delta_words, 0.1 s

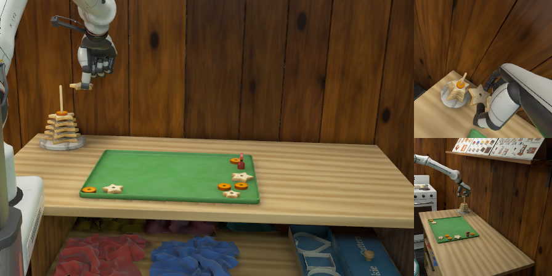R -362 375 1695, -12 99 -3, -9 1 100, 24, tips 23 34 155, 24 95 157, 9 64 89, -14 61 80, -31 59 72. Base. Camera 573, 1 29 96, 100 -3 0

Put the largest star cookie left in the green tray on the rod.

R left 44 up 8 away 27 ccw 1 close 15t500507498i501494498m500500500r500500500l501500500 B500500500
